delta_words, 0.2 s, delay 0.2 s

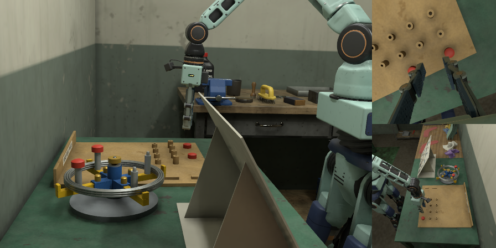R 16 288 1400, -6 100 1, 9 0 100, 40. Base. Camera 1249, 1 21 98, 100 -4 0

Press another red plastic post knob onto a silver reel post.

R right 5 down 33 away 26 cw 1 B500500500
